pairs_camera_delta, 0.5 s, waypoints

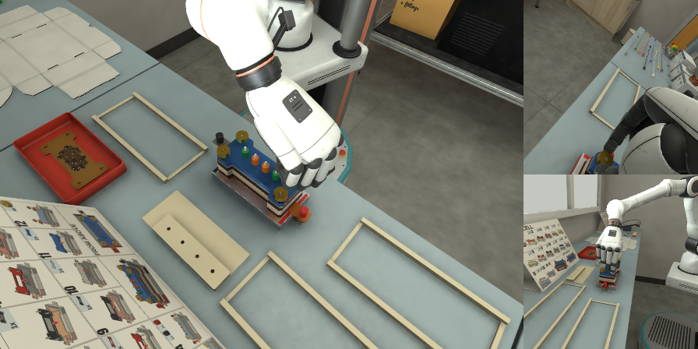R 68 -3 568, -2 57 82, 77 53 -35, 7, tips 21 46 176, 22 86 178, 9 62 98, -14 57 88, -30 57 79. Base. Camera 561, 2 -57 -82

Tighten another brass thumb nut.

position x=+1 y=-1 z=-1 rotation rx=-0.5 ry=+13.5 rz=+19.0 grip=-7 thumb thumb_x=+2 thumb_y=+28 thumb_z=-10 index index_x=+4 index_y=-25 index_z=-10 middle middle_x=+0 middle_y=+0 middle_z=-8 ring ring_x=+0 ring_y=+2 ring_z=-7 little little_x=+0 little_y=+2 little_z=-6 | base forward=+0 left=+0 turn_left=+0.0
